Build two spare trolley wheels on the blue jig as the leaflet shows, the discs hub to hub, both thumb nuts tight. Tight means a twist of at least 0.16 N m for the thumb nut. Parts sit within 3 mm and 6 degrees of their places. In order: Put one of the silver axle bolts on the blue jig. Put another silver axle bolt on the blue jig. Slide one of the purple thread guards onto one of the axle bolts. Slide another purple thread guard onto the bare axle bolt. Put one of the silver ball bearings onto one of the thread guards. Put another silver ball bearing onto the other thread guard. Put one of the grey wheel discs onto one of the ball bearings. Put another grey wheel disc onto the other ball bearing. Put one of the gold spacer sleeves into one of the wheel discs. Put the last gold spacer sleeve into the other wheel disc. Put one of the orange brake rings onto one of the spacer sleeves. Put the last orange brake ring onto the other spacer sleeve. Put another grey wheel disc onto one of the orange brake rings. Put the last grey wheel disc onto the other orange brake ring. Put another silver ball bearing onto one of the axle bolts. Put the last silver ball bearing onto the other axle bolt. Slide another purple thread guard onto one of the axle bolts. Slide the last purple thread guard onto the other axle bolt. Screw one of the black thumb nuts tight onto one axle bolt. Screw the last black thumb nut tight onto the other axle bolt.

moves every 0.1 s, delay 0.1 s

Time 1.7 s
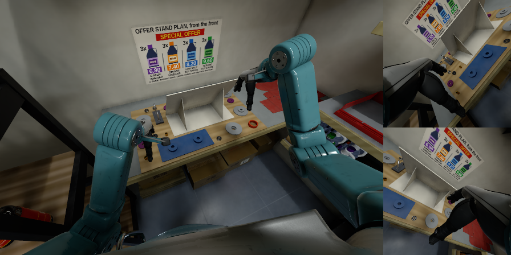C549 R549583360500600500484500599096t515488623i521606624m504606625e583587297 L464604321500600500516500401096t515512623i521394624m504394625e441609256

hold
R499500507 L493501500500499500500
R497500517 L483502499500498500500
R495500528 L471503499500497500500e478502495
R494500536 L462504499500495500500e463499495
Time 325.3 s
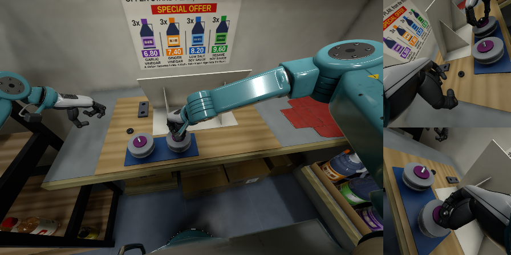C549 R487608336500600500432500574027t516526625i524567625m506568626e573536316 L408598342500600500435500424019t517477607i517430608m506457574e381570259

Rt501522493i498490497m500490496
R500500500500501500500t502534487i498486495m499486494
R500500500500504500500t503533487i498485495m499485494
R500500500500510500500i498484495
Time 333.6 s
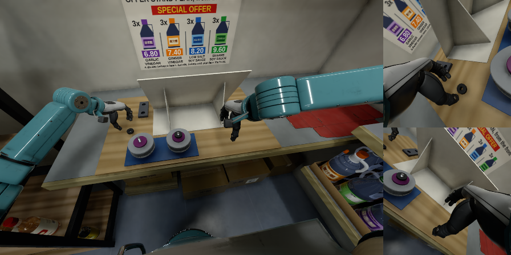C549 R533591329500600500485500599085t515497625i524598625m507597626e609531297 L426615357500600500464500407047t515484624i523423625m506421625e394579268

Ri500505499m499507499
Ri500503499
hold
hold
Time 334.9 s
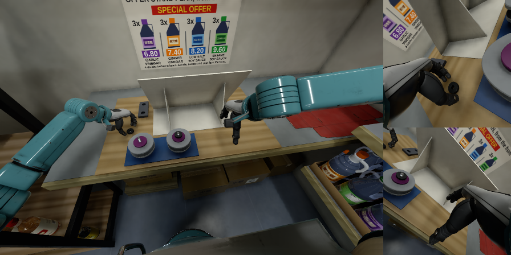C549 R533591329500600500485500599096t515488623i524604625m506606625e609531298 L428625356500600500465500406048t515485624i523422625m506422625e396582266

L500508500
hold
hold
hold
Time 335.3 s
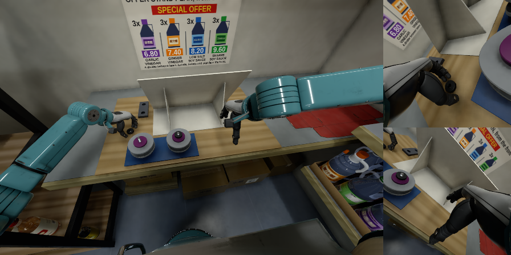C549 R533591329500600500485500599096t515488623i524605625m506606625e609531298 L428627356500600500465500406048t515485624i523422625m506422625e397584266

Lt500495500i500505500m500505500
hold
Li500505500m500505500
Lt500496500i500505500m500505500
Lt500496500i500505500m500505500
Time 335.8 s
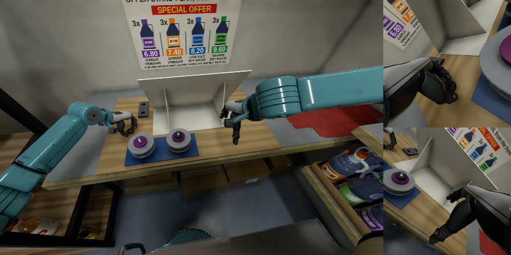C549 R533591329500600500485500599096t515488623i524605625m506606625e609531298 L428627356500600500465500406038t515480624i523427625m506427625e397584266

Lt500496500i500505500m500505500
Lt500496500i500505500m500505500
Lt500496500i500505500m500505500
Lt500499500i500505500m500505500
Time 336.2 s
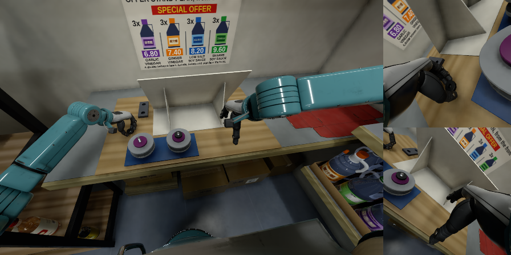C549 R533591329500600500485500599096t515488623i524605625m506606625e609531298 L428627356500600500465500406028t515476624i523433626m506433625e397584266

Lt500498499i500501499m500501499
Lt500492498i500502499m500502498
Lt501486497i499504499m500504498
Lt501486497i499505499m500505498
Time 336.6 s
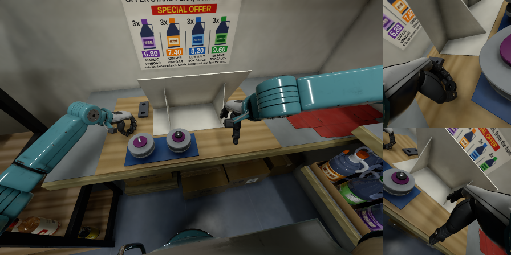C549 R533591329500600500485500599096t515488623i524605625m506606625e609531298 L428627356500600500465500406026t515475624i524434625m506434625e397584266

Li499507498m500506498
Lm500507498
hold
hold
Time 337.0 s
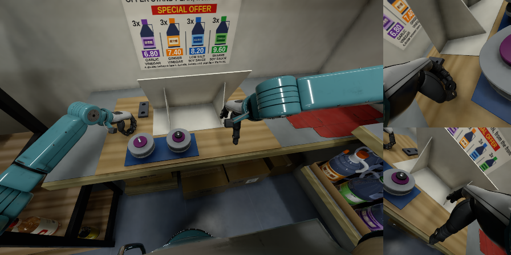C549 R533591329500600500485500599096t515488623i524605625m506606625e609531298 L428627356500600500465500406025t515474624i524435625m507435625e397584266

hold
L500496500
L500492500
L500489500
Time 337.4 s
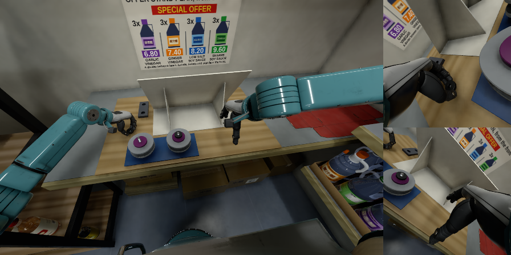C549 R533591329500600500485500599096t515488623i524605625m506606625e609531298 L428626356500600500465500406025t515474624i524435625m507435625e397583266

L500489500
L500488500
L500487500
L500491500
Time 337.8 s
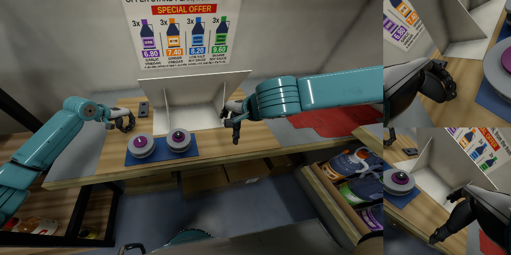C549 R533591329500600500485500599096t515488623i524605625m506606625e609531298 L428621356500600500465500406025t515474624i524435625m507435625e396582266

hold
hold
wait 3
L504495495
L509490489
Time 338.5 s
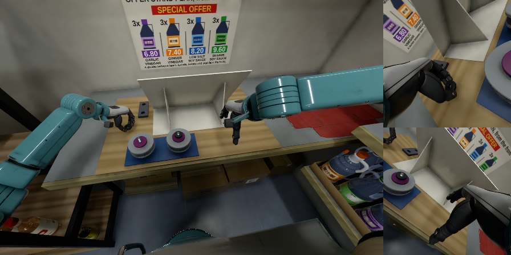C549 R533591329500600500485500599096t515488623i524605625m506606625e609531298 L428620356500600500465500406025t515474624i524435625m507435625e396581267

L514484483501500500500
L518479479
L521477476t502487497
L521477476
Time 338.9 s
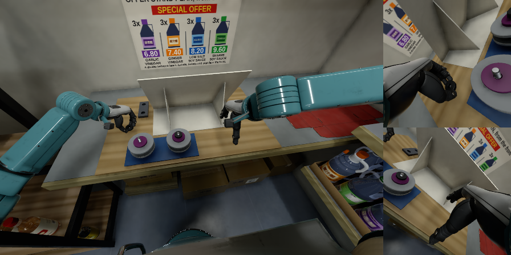C549 R533591329500600500485500599096t515488623i524605625m506606625e609531298 L435612349500600501465501406025t515474624i524435625m507435625e393581264

L521478476500500500500
L521479476
L522482474
L522486474500501499500
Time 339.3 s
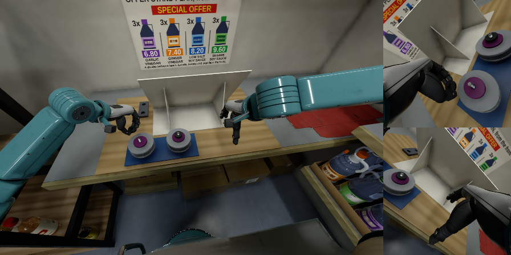C549 R533591329500600500485500599096t515488623i524605625m506606625e609531298 L444603338500600502465502406025t516474624i524435625m507435625e392581262

L518492479
L513497486500500500500
L507499493
hold
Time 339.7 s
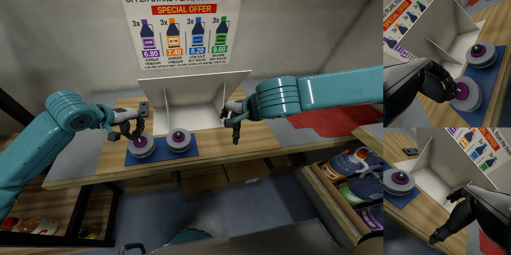C549 R533591329500600500485500599096t515488623i524605625m506606625e609531298 L450600330500600502465502407025t516474624i524435625m507435625e392582262

hold
hold
hold
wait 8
Le493493503
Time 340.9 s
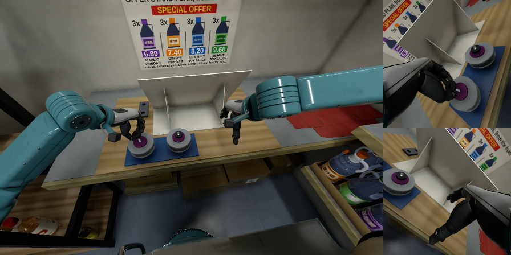C549 R533591329500600500485500599096t515488623i524605625m506606625e609531298 L451600330500600502464502407025t516474624i524435625m507435625e392582262

Re500497499 Le487483504
Le484476504
Le485474502
L500500500e487474502
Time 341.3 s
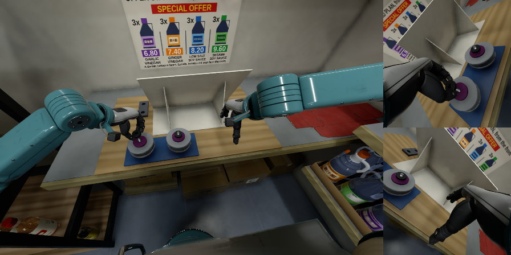C549 R533590329500600500485500599096t515488623i524605625m506606625e609529297 L451599330500600502464502407025t516474624i524435625m507435625e386572263

Le490476502
hold
hold
hold
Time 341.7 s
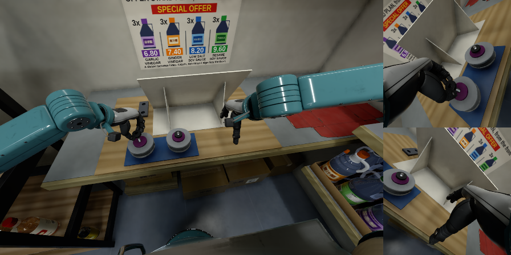C549 R533590329500600500485500599096t515488623i524605625m506606625e609529297 L451599330500600502464502407025t516474624i524435625m507435625e384567264

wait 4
L500502500499500500500
L501504499498500500500
L501506499
L500507500
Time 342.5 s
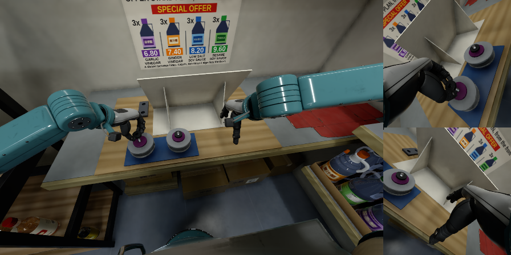C549 R533590329500600500485500599096t515488623i524605625m506606625e609530297 L451601330500600500464500407025t516474624i524435625m507435625e384567264

L500507500
L500507500
L500505500
hold
